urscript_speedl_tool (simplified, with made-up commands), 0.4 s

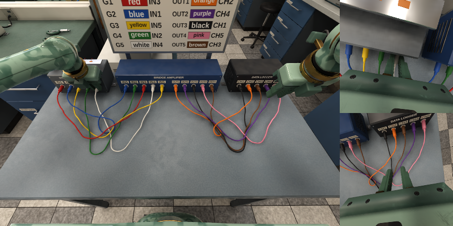R 320 318 311, 0 94 34, 100 0 1, 23. L -303 419 444, 0 94 34, 100 0 1, 12. Base. Head 0 53. Camera 471, 0 80 60, 100 0 0

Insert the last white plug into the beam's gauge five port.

right: speedl(in_tool([0.000, 0.000, 0.000, 0.00, 0.00, 0.00]), a=5)
right: rq_move(203)
left: speedl(in_tool([0.000, 0.001, 0.000, 0.00, 0.01, 0.00]), a=5)
left: rq_move(196)
set_base([0.000, 0.000, 0.000])
set_head([0.00, 0.00])
